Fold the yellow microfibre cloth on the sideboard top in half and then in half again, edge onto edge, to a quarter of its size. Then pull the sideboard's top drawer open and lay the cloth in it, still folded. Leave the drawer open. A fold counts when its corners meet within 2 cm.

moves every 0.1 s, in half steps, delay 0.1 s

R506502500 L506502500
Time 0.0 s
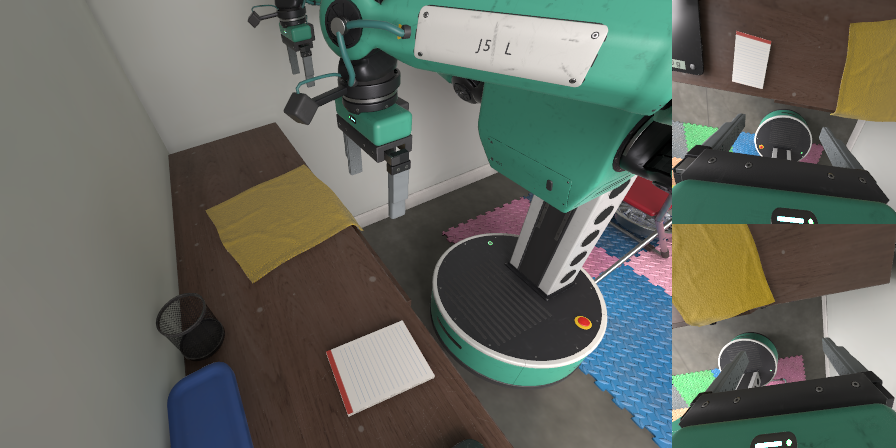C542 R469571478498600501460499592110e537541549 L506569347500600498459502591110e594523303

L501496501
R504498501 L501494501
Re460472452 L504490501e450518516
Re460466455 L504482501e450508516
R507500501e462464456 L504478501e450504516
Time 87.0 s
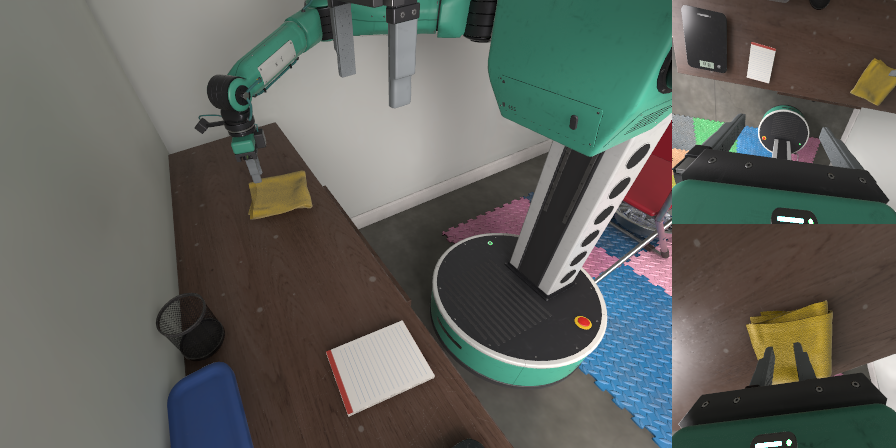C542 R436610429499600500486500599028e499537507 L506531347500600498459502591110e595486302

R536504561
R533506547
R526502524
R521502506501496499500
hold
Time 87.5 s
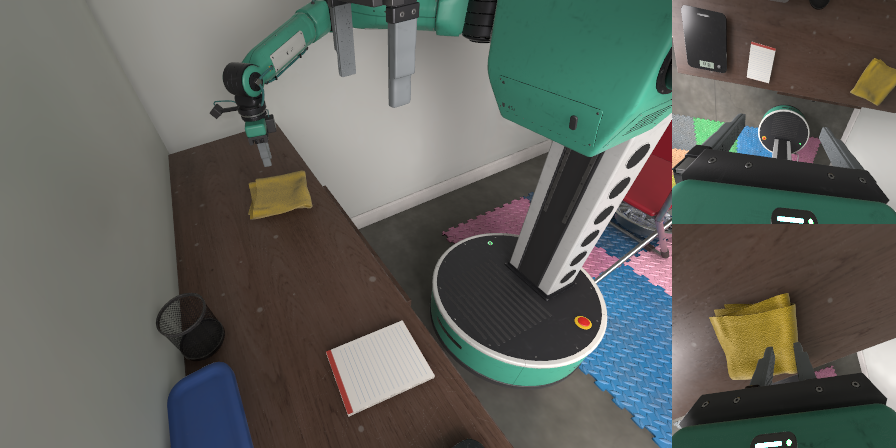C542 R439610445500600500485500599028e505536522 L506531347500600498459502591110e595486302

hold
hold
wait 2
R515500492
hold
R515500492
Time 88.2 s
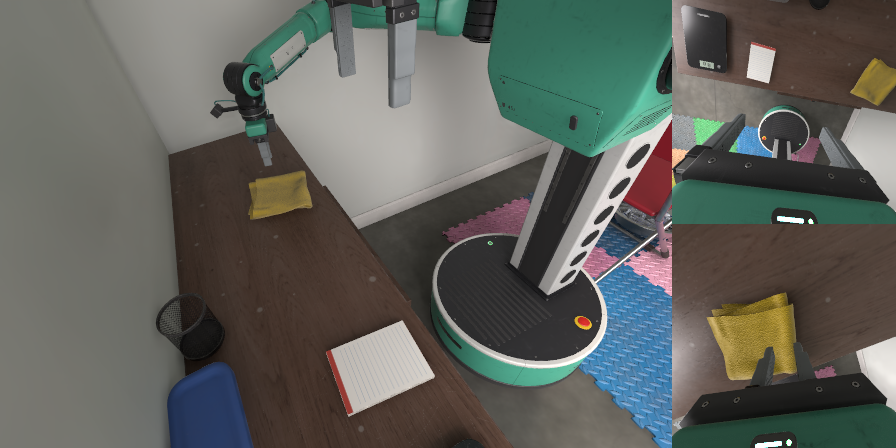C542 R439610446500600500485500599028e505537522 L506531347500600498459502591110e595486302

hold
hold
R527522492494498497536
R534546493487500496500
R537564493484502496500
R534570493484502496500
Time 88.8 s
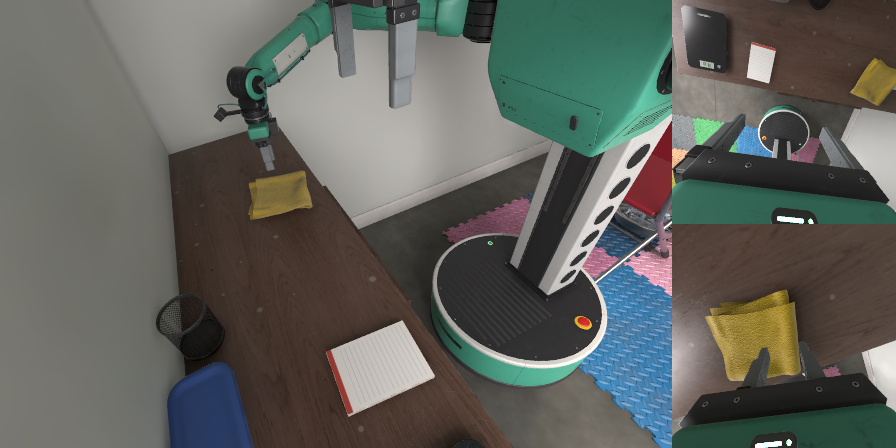C542 R441614445501600496487504599054e506539524 L506532347500600498459502591110e595486302

R527560495490500499500
R518540495
R513518495
hold
hold
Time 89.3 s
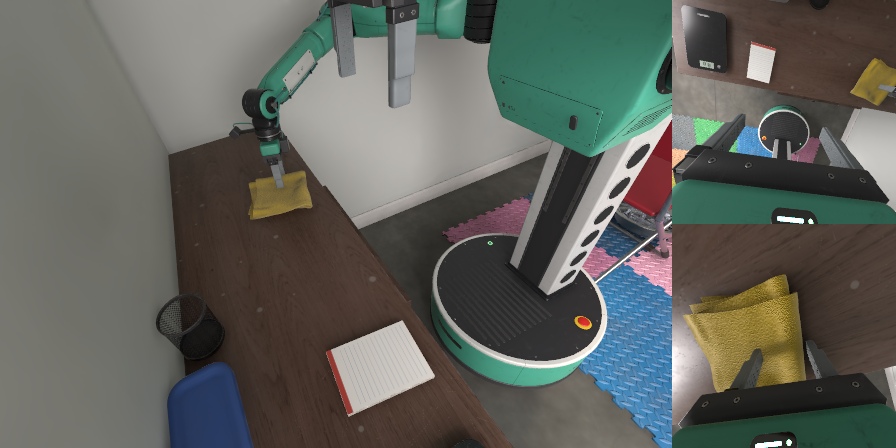C542 R444627445501599488489512599064e507545526 L506532347500600498459502591110e595486302

hold
R513502495
R513504495
R513508495
R511508497
R511508497
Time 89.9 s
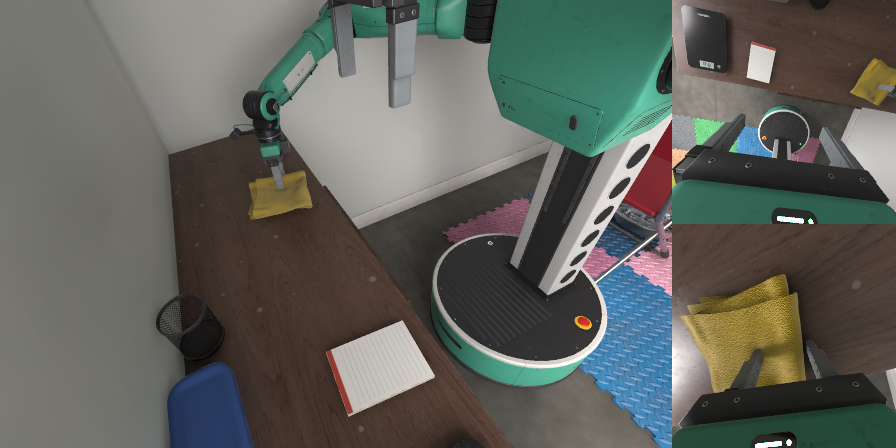C542 R444629445501599488489512599064e507546526 L506532347500600498459502591110e595486302

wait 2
R513500495
hold
R513502495
R513504495
R513506495
R511506497
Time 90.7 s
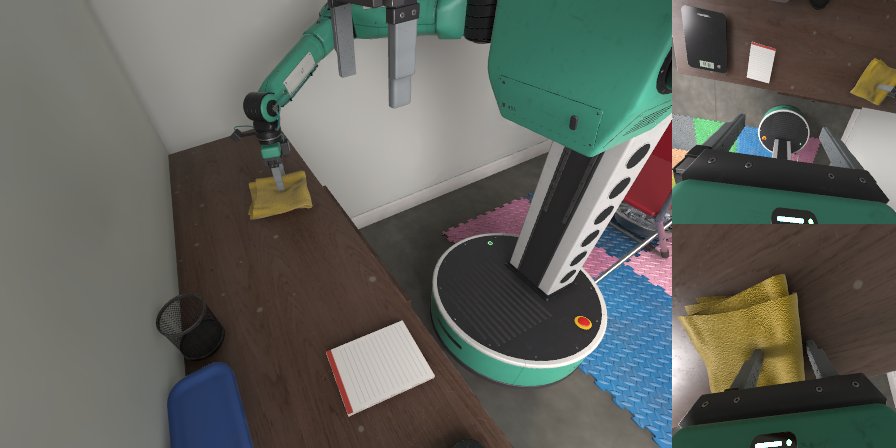C542 R444629445501599488489512599064e507546526 L506532347500600498459502591110e595486302

hold
hold
R513504495501498499460
R513504495501498499460
R511504497501496499490
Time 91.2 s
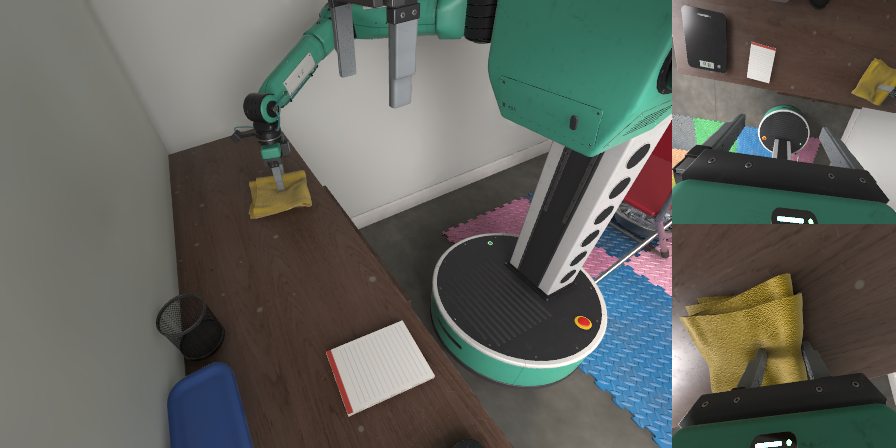C542 R444630445501599488489512599041e507547526 L506532347500600498459502591110e595486302

R511506500500496500490
R513508498500498500490
R513508498503498500490
R513510498503498500490
R513508498503498500490
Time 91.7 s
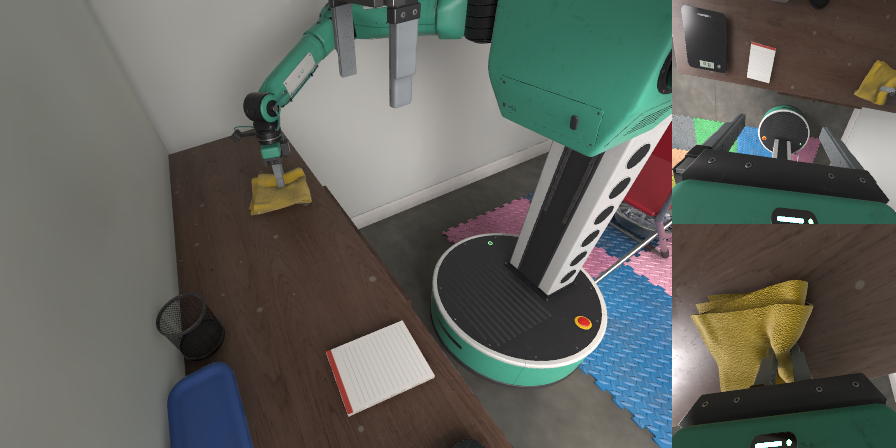C542 R444630445501599487489513599021e507547526 L506531347500600498459502591110e595486302

R513508498501498499490
R511510500501496499492
R511510500503496500492
R511510500503498500492
hold
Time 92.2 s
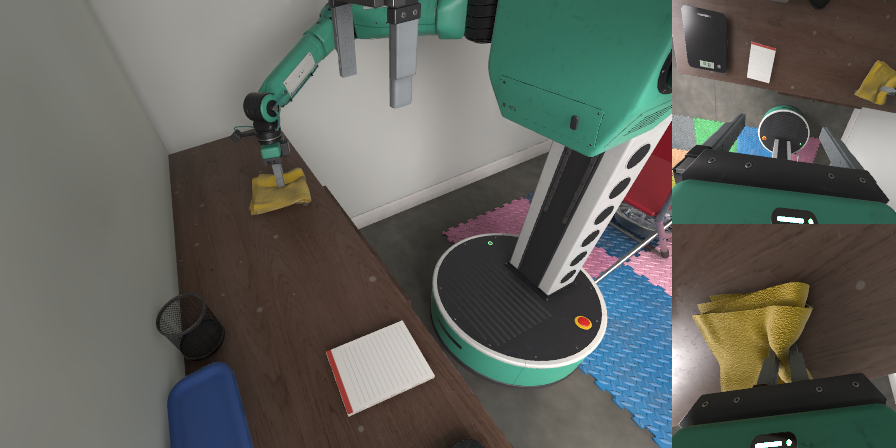C542 R444629445501599487489513599016e507547526 L506531347500600498459502591110e594486302

hold
R512488492504498498500
R515462484507498498500
R517436472507496498500
R520418467508496500500
R521408462510496501500
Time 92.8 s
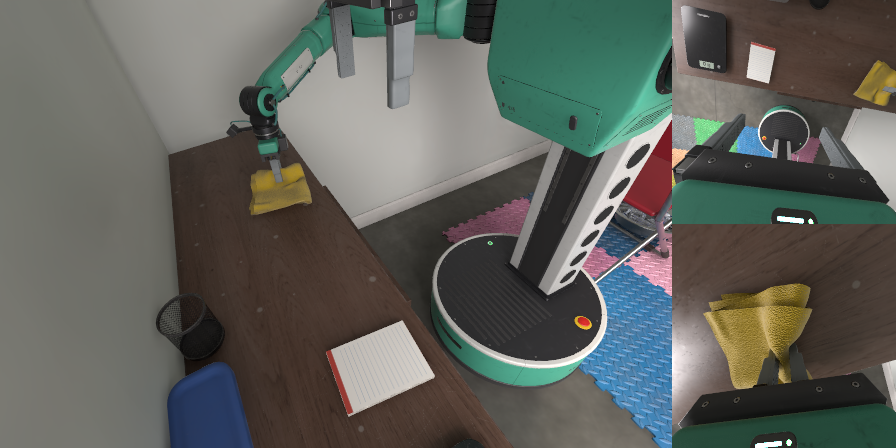C542 R444622442502599490489510599015e506544525 L505532347500600498460502591110e594486302

R523410461513498501500e461472398
R523414461513504501500e464468398
R523416464511512500500
R523428469507526498500
R523446475504538498500
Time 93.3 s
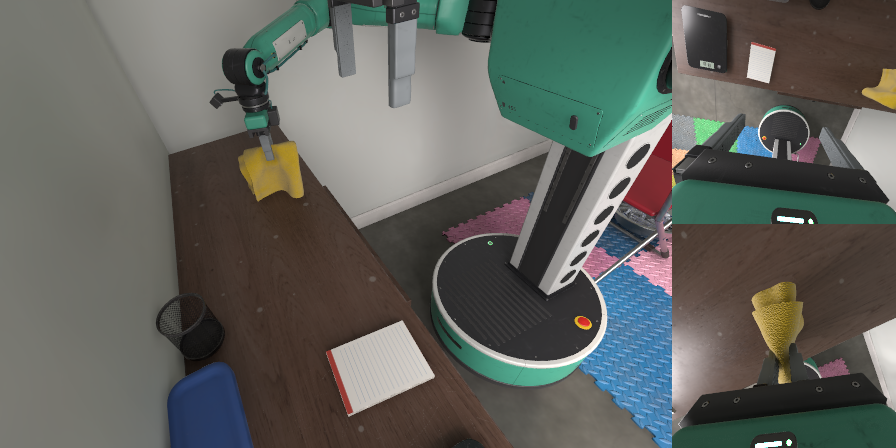C542 R445601435500600499494501600015e503532517 L506531347500600498459502591110e595486302

R522470482501544499500
R521488486501544499500
R519498488500546500500
R519500488500546500500
R519502488500546500500
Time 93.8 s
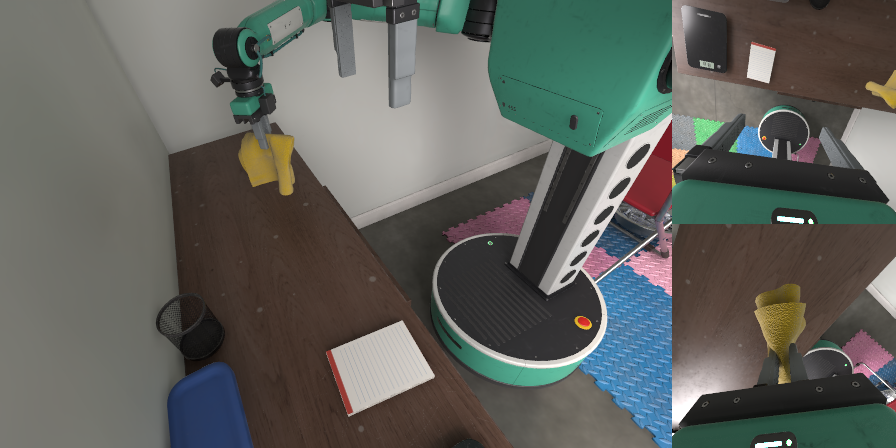C542 R446590431501600500538499593015e503528514 L506532347500600498459502591110e595486302

R521500489501544499500e476508426
R521500489501544499500
R519500488500546500500
R521502489500546500500
R521502489500546500500
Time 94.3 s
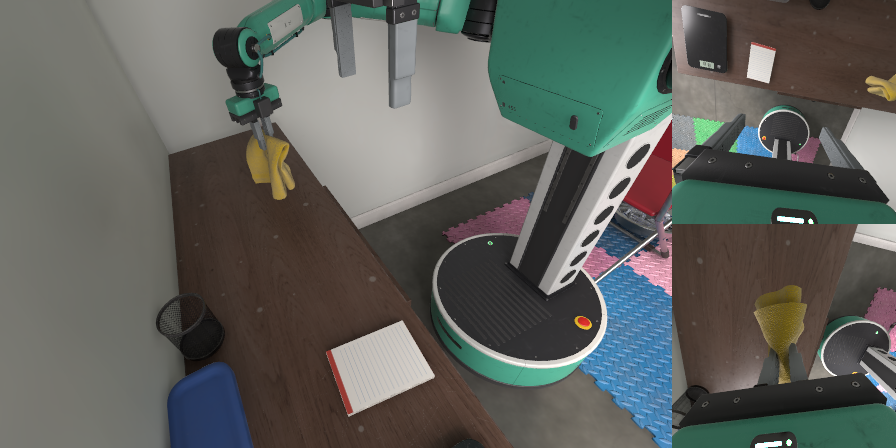C542 R447590429501600500571499570014e503526513 L506531347500600498459502591110e595486302

R519500488501546499500
R519500488501548499500
R522502488501546496500
R525502488500544492500
R525502488498544487500
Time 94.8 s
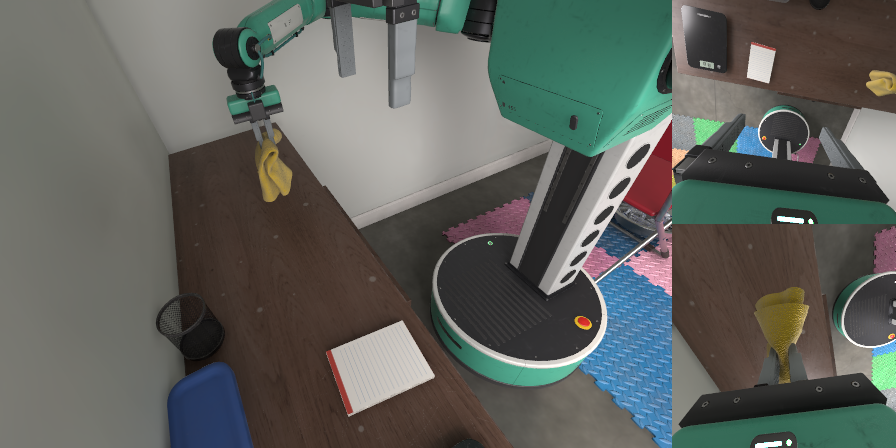C542 R447590427502600500596498526014e502526512 L506531347500600498459502591110e595486302

R525502488498544487500
R526504486498544487500e476520426
R528504485500544489500
R528502485500544489500
R529502486498544487500
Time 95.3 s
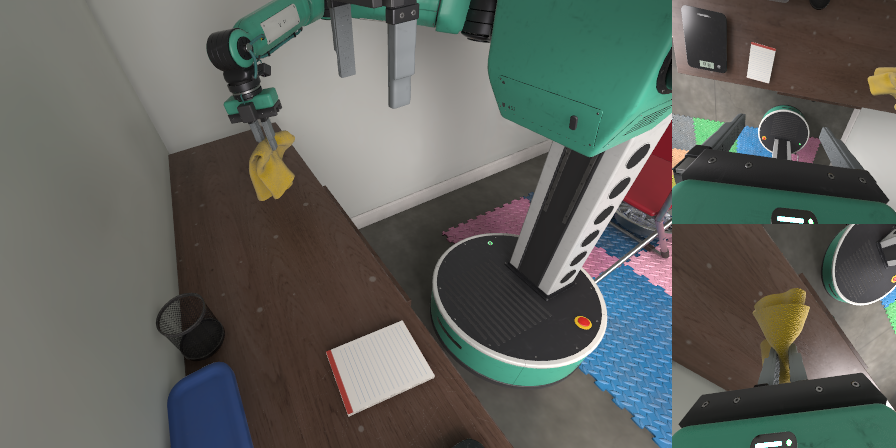C542 R449590425512599494598488482014e502526511 L506532347500600498459502591110e595486302

R529502486498544487500
R529504486498542487500
R529504486498542487500
R528502485498542487500
R529502483489534482500
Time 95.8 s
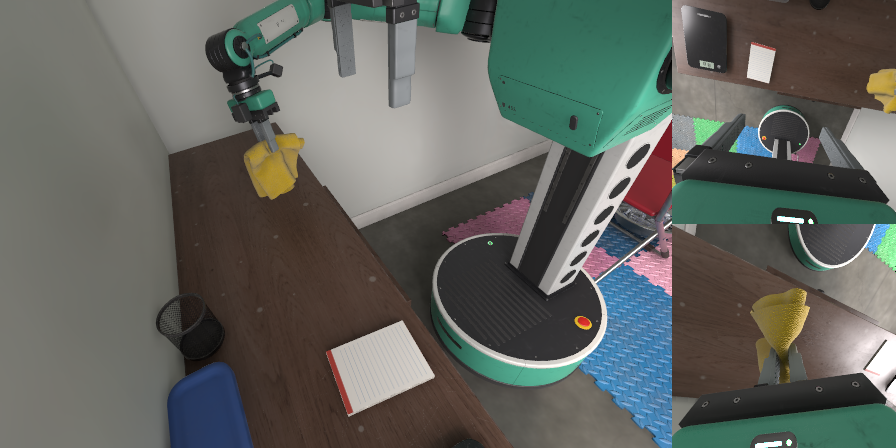C542 R450590423517597484578477442013e502528513 L506531347500600498459502591110e595486302

R532504483479528478500
R531506485471522476500
R532504483465518473500e479554461
R530502482462516473500
R530500482462516473500
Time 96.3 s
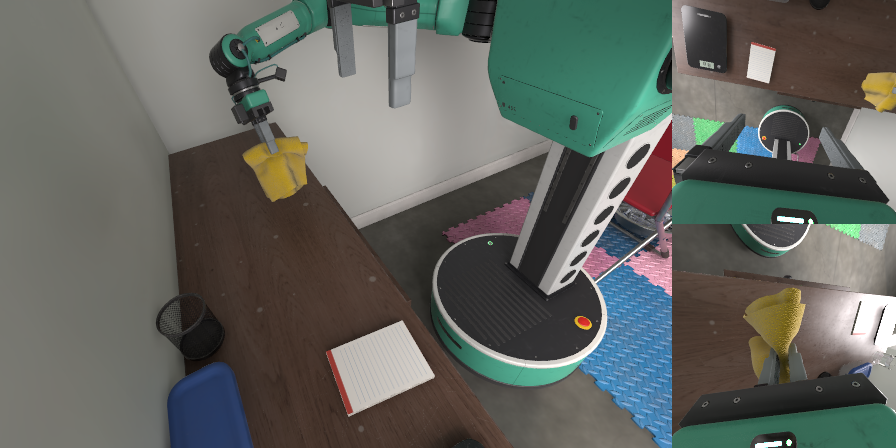C542 R451591420527587459552451430013e504534520 L506531347500600498459502591110e595486302

R530502482462516473500
R529500483464516475500
R526498486471512478500
R525498488478506485500
R525498488488502492500
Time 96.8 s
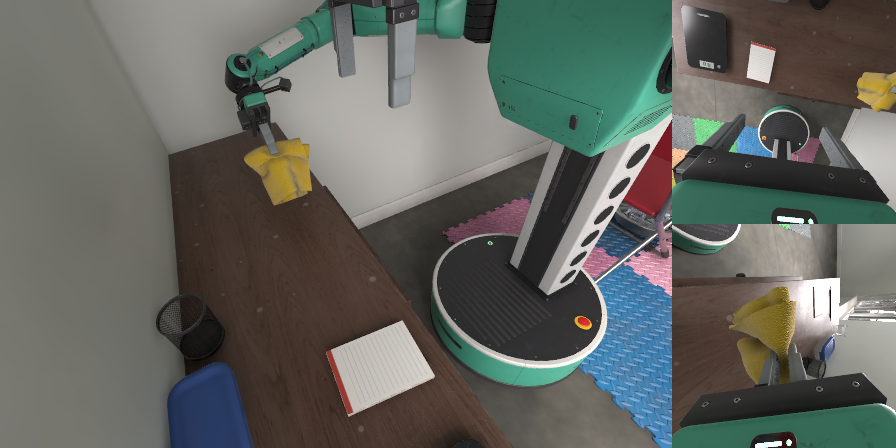C542 R452591418532562428526422444013e508545528 L506531347500600498459502591110e595486302

R524498489496498496500
hold
R524498492499494499500
R525498491
hold
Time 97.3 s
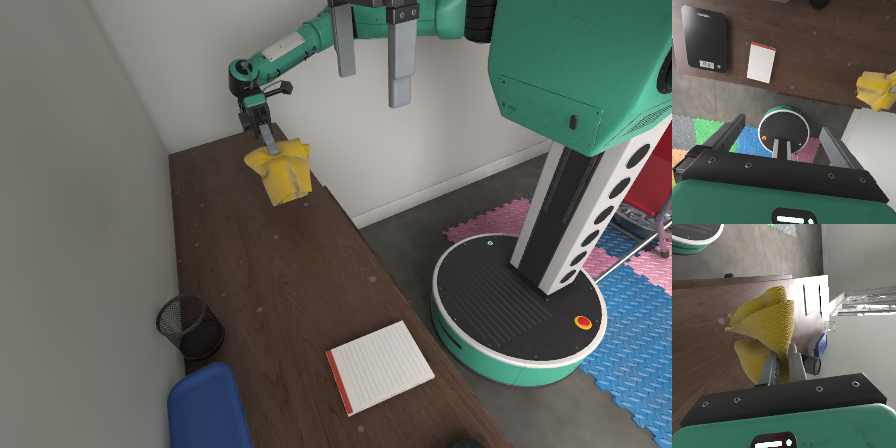C542 R452591418532557424522418447013e509548530 L506532347500600498459502591110e595486302

hold
R524498492
hold
R524498492499494499500
hold
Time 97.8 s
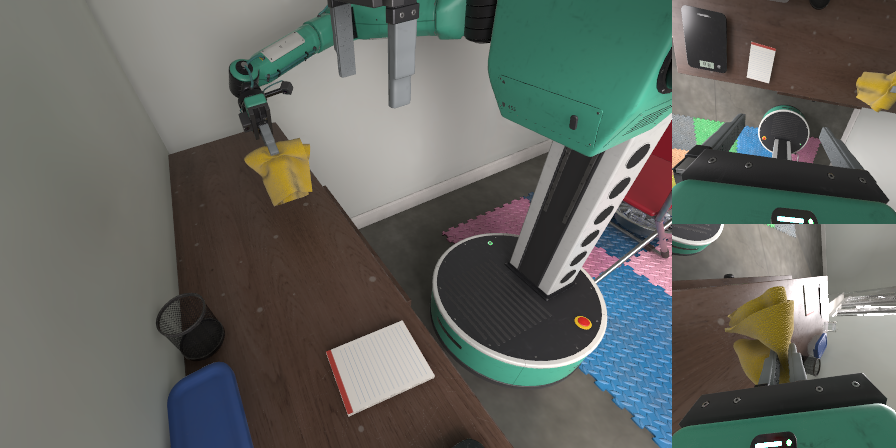C542 R452591418532557424522418448013e509548530 L506532347500600498459502591110e595486302

hold
hold
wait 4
R520508481506494503500
R516520474512494505500
R513534480517494508500
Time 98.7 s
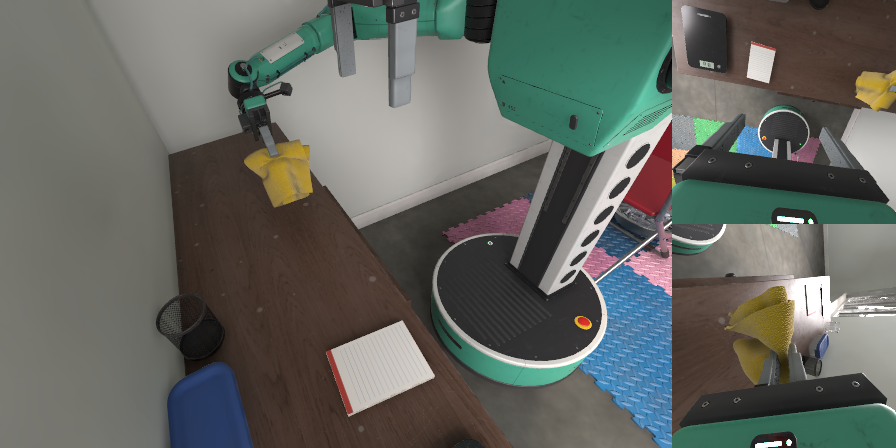C542 R452592416532559426523419446013e508548528 L506531347500600498459502591110e595486302

R511544497520494508500
R513540518514496505500
R518530536
R520522546503496503500
R517520546
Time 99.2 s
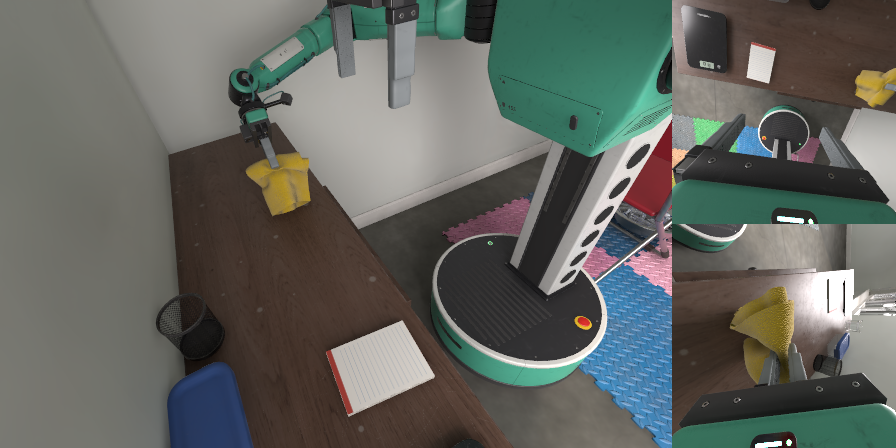C542 R450602422529568433526427437013e507547527 L505531347500600498459502591110e595486302

R513522542503494500500
R511524538e471522443 L503500500
R511520529
R512512519
R516506506
